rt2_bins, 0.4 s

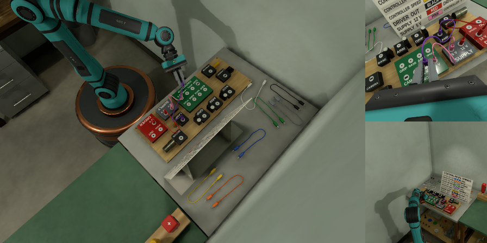R 478 319 99, 75 -10 -66, -14 -99 -2, 11. Camera 1059 23 1019, -39 18 -90, 55 84 -7

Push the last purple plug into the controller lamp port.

0 136 134 114 125 122 134 255
